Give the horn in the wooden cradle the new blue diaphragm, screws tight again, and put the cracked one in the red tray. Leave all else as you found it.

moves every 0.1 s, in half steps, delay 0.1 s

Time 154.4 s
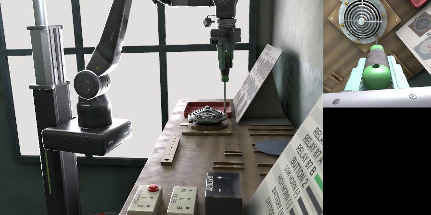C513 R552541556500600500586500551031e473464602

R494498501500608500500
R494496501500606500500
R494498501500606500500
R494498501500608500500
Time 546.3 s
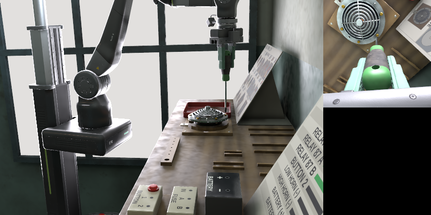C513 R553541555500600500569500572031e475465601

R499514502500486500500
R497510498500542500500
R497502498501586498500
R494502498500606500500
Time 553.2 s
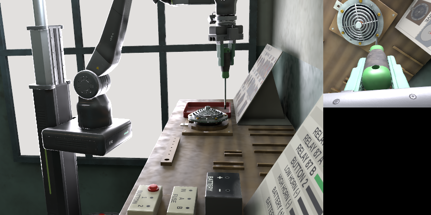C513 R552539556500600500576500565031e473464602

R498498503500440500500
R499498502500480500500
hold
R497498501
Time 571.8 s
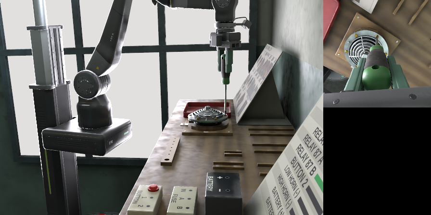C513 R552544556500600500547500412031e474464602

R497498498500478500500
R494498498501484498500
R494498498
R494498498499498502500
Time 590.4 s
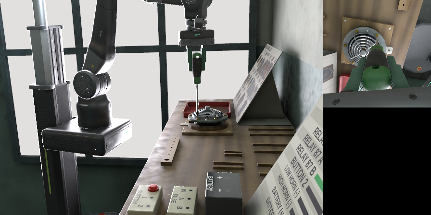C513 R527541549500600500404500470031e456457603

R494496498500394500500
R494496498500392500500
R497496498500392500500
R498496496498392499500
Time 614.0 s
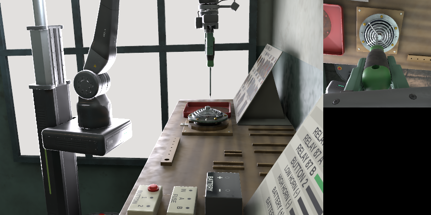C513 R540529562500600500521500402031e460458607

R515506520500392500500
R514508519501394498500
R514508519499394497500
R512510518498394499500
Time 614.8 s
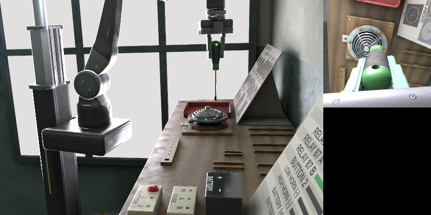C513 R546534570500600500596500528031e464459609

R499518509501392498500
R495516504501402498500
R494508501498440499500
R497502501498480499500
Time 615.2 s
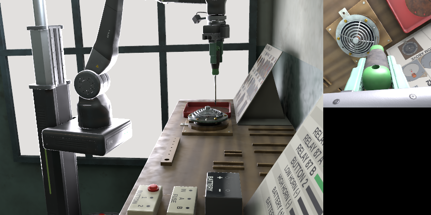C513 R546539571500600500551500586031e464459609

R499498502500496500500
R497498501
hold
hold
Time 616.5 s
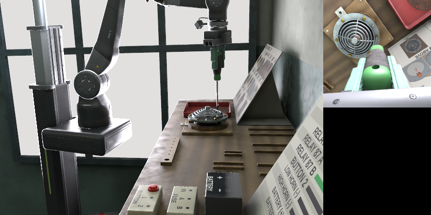C513 R548543570501600500580499560031e466460608

R496506499501610503500
R496506499501610503500
R494506501500608500500
R493506503500608500500
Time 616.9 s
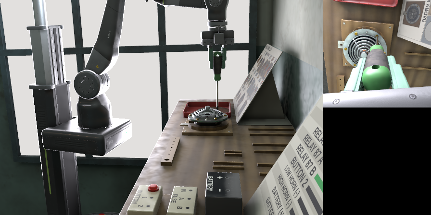C513 R547543570501600500598499481031e466460608

R495506504500608500500
R495506504502608501500
R497506505502610501500
R497506505502610501500
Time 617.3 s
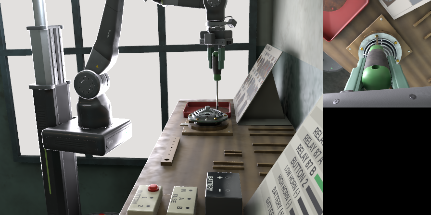C513 R546543571501600500552499415031e465459609

R498506506502608501500
R498506506502608501500
R498506506502608501500
R498506506502610501500
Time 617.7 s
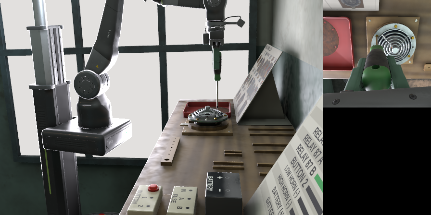C513 R547543571501600499473499404031e465459609

R499506504502610501500
R501506506502608501500
R502506504502608501500
R501506503503608499500
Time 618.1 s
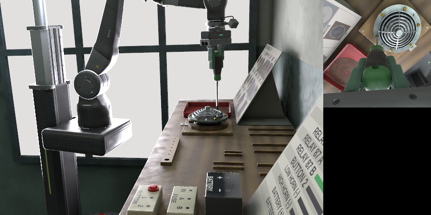C513 R547543572500600499411500455031e466459609

R501506503501608498500
R502506501500610500500
R503504499502610501500
R503506499503608499500
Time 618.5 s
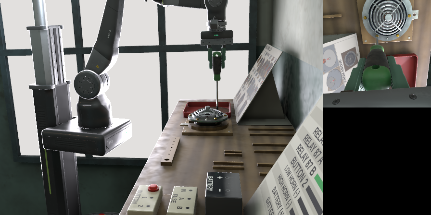C513 R548543572500600499407500536031e466460609

R501506498500608500500
R501506498500608500500
R501506498500608500500
R499504497500602500500
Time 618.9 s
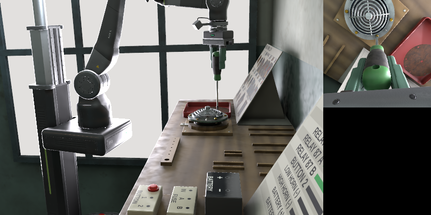C513 R548543571500600500463500593031e467460609

R498498499500564500500
R497490501500514500500
R496488502500458500500
R498492503501414498500
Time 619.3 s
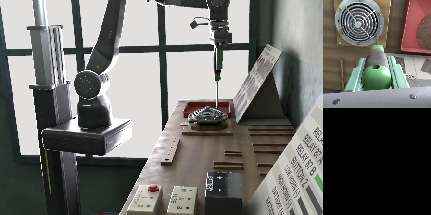C513 R548542571499600500493500600031e467460609

R498496503501396498500
R497496505500394500500
R495498504500394500500
R495500504500392500500
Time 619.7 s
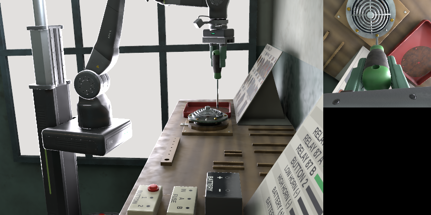C513 R548541572500600500425500566031e466460609

R493498503500392500500
R493496503500392500500
R494498501500394500500
R494500498500394500500
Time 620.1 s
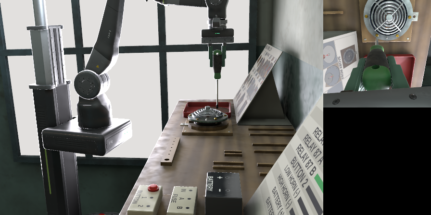C513 R548541572500600500401500489031e466459609

R494500498500392500500
R494498498500392500500
R495496497500392500500
R495498497500392500500
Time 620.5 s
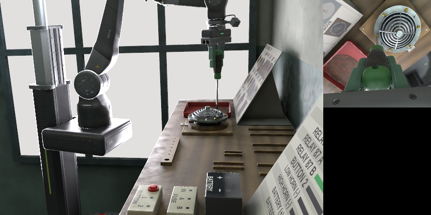C513 R547542572500600500441500419031e465459609

R497498498498392499500
R498498496498394499500
R498498496500394500500
R498498496500392500500
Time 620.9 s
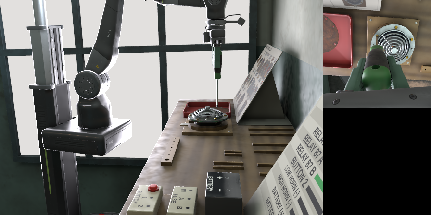C513 R547542571500600500519499402031e465459609

R499498497500392500500
R499498497500392500500
R501498498500392500500
R501498498500392500500
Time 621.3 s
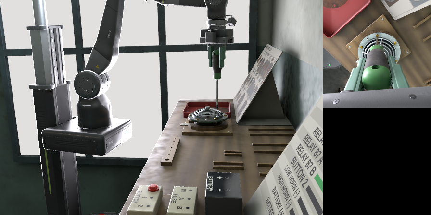C513 R547542570500600500586500448031e466460608

R502498501498392499500
R502498501498394499500
R502498501500394500500
R503498502500392500500
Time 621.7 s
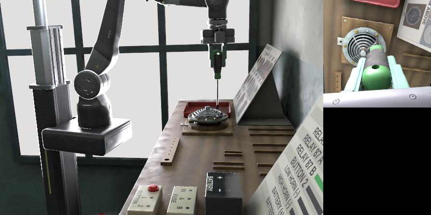C513 R548541570500600500596500528031e467460608

R502498504500392500500
R499498504500400500500
R499506502500438500500
R498514499500486500500
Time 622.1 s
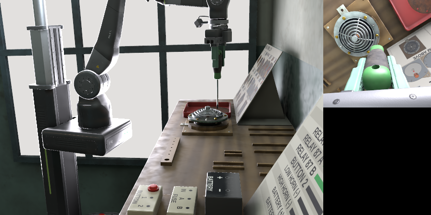C513 R548542570500600500551500586031e467460608

R497510498501544498500
R494504498501588498500
R496506499500604500500
R496506499500608500500
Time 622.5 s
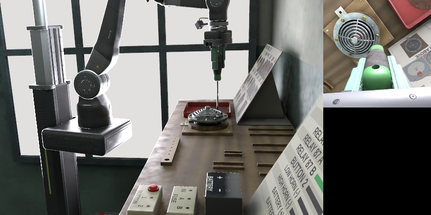C513 R548543570501600500581500559031e467460608

R494506498500610500500
R493506500500610500500
R494506501500610500500
R496506502500602500500
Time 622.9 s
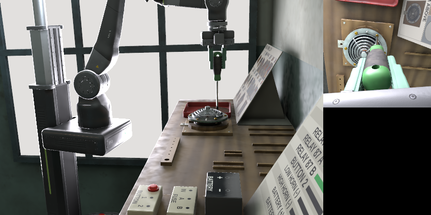C513 R547543570500600500598500481031e466460608

R496506502500564500500
hold
hold
R500506500500502500500
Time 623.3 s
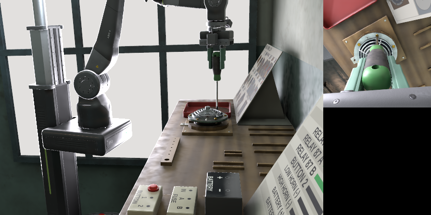C513 R547543570500600500584500446031e466460608

hold
R499506502500510500500
R498506503500548500500
R495506504500588500500
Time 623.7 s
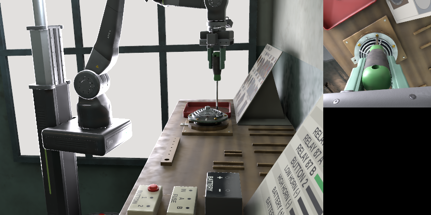C513 R547543570500600500579500439031e466460608

R495506504500604500500
R497506505500608500500
R497506505500610500500
R499506504500610500500
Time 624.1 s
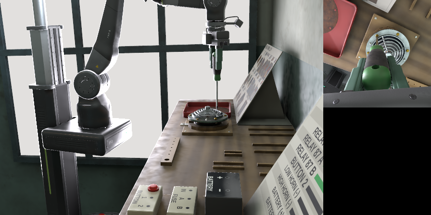C513 R546543571500600500514500401031e465459609

R499506504500610500500
R501506503500610500500
R501506503500610500500
R501506503500610500500
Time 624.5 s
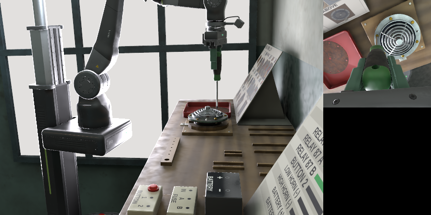C513 R547543572500600500436500423031e466459609

R502506501500610500500
R502506501500610500500
R502506501500610500500
R502506501500608500500
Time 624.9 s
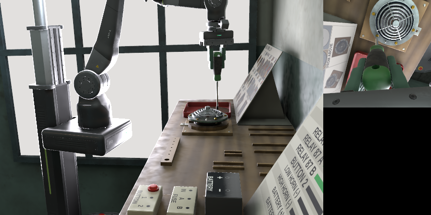C513 R548543572500600500400500495031e466460609

R501506498500608500500
R501506498502610501500
R501506498502610501500
R501506498499610502500
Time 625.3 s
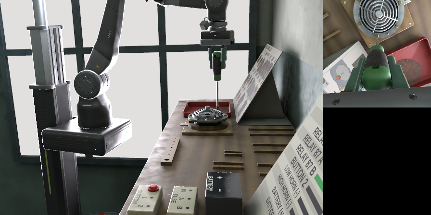C513 R548543571501600500429500570031e467460609

R498506499499610502500
R497506498502602501500
R497506498502564501500
hold
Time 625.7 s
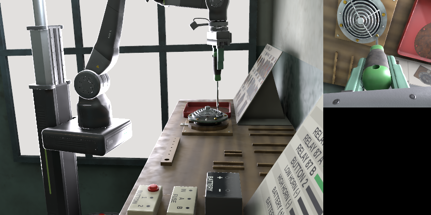C513 R548543571501600500496500600031e467460608

hold
hold
R496498502502502501500
R496490502502494501500
R498488503500456500500
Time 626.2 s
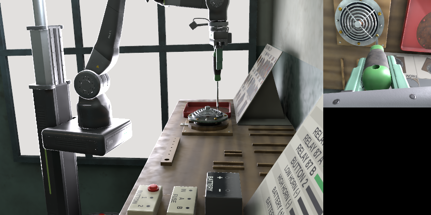C513 R548543571500600500500500600031e467460608

R498490503500414500500
R497494505500396500500
R495498504500394500500
R494498505500392500500
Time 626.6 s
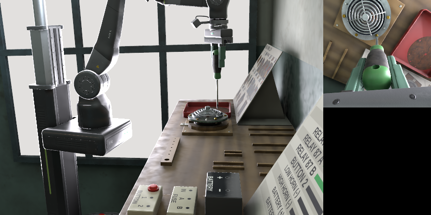C513 R548541571500600500440500580031e466460609

R495496504500392500500
R494496501500392500500
R494496501500392500500
R493496500500394500500
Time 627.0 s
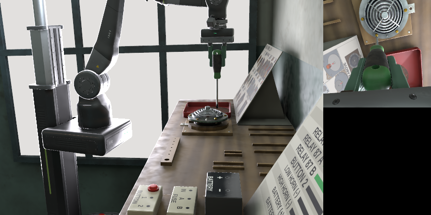C513 R548541572500600500400500509031e466459609

R494496498500394500500
R494496498500392500500
R494496498500392500500
R495496497500392500500
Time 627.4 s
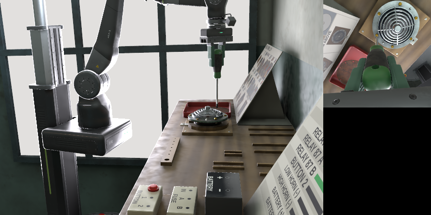C513 R547541572500600500426500433031e465459609

R496496495500392500500
R498496496500394500500
R497496498500394500500
R497498498498392499500
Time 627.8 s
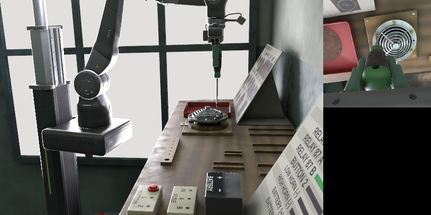C513 R547540571500600500498500400031e465459609

R498498496498392499500
R499496497500392500500
R501496498500392500500
R501496498500392500500
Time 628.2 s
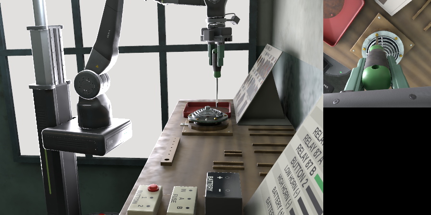C513 R547540570500600500573500432031e465459609

R501496498500392500500
R502496501500394500500
R501496503500394500500
R499496504500392500500
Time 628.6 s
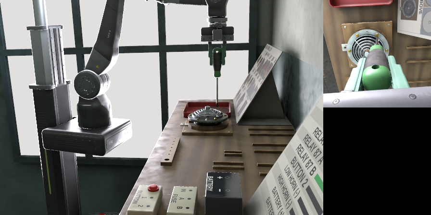C513 R547540570500600500600500507031e466460608

R499496504500392500500
R499496504500392500500
R497498505501400498500
R496498502501438498500
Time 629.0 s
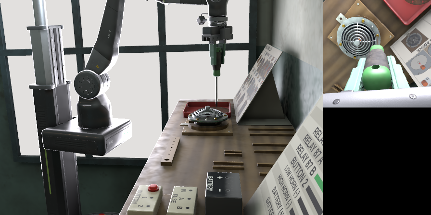C513 R548539571500600500562500578031e466459609

hold
hold
R497498501500500500500
hold
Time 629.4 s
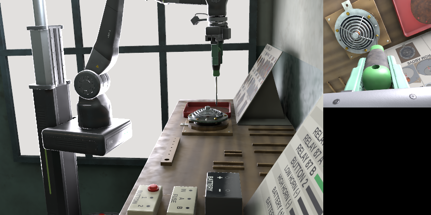C513 R547539571500600501547499588031e466459609

R497500501
R500510500
R504520498
R502520497
R498516499500506500500
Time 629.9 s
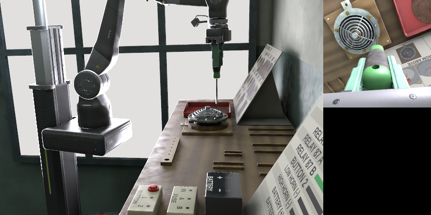C513 R548542570500600501547499588031e467460608

R497508501500546500500
R496506499500586500500
R496506499500604500500
R496506499500608500500
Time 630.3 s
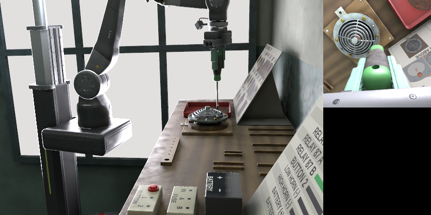C513 R548543570500600500580499560031e467460608

R496506499500610500500
R494506501500610500500
R494506501500608500500
R493506503500608500500
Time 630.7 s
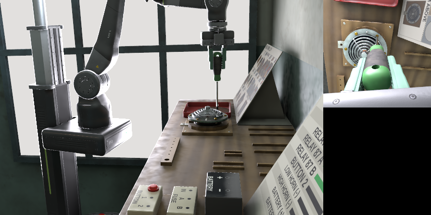C513 R547543570501600500598499481031e466460608

R493506503500610500500
R495506504500608500500
R495506504502608501500
R497506505502610501500
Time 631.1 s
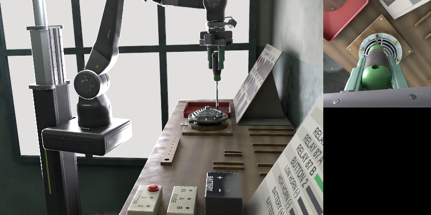C513 R546543571501600500553499415031e465459609

R498506503501610503500
R498506503501608503500
R498506503500608500500
R498506503500608500500
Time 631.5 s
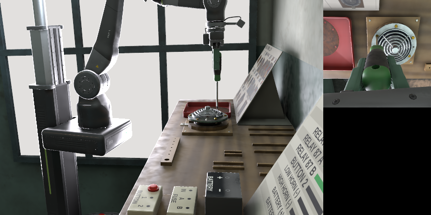C513 R546543571501600500473500404031e465459609

R501506503499608502500
R501506503501610503500
R501506503499610502500
R501506503500608500500
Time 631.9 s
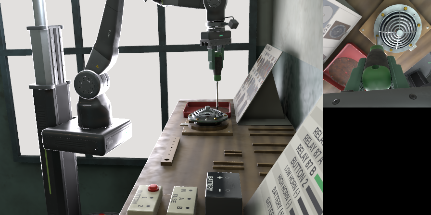C513 R547543572501600500410500455031e466459609

R502508501502608501500
R502508501502610501500
R502508501502610501500
R500508500500608500500
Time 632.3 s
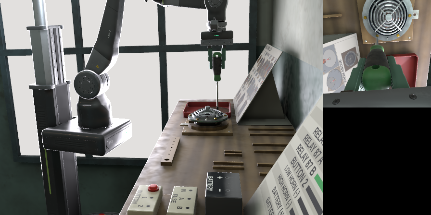C513 R548543572501600500407501536031e466460609

R501508498502608501500
R501508498502608501500
R499508497502610501500
R499506497500602500500
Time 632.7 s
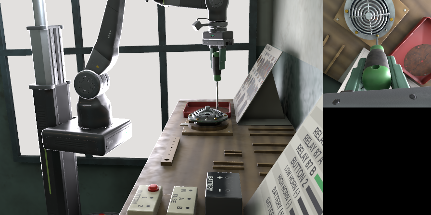C513 R548543571500600500463500593031e467460609

R498500499502562501500
R499492502500514500500
R498490503500458500500
R497490505500414500500
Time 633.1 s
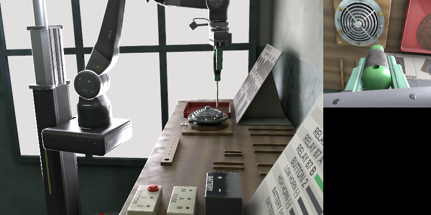C513 R548543571500600500493500600031e467460609

R497494505500396500500
R497496505500394500500
R495498504500394500500
R493500503500392500500
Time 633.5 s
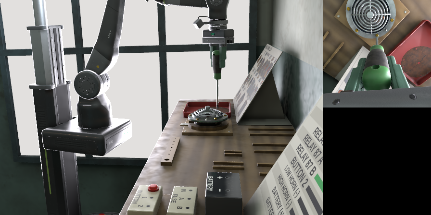C513 R548542572500600500425500566031e466460609

R493500503500392500500
R494498501500394500500
R494498501500394500500
R493498500500392500500
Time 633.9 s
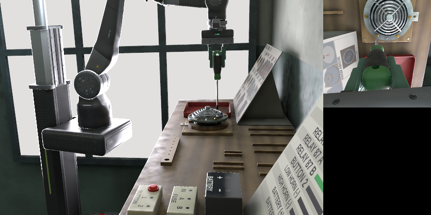C513 R548542572500600500401500489031e466459609

R494498498500392500500
R494498498500392500500
R494498498498392499500
R495498497498392499500
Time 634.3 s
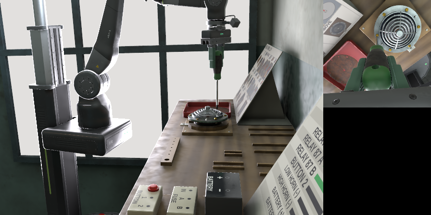C513 R547542572500600500441500419031e465459609

R495498497500394500500
R498498496500394500500
R498498496500392500500
R498498496500392500500
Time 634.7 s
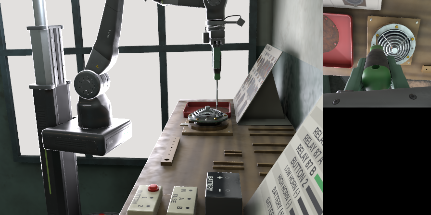C513 R546542571500600500519500402031e465459609

R499498497498392499500
R499498497498392499500
R501496498500392500500
R501496498500394500500
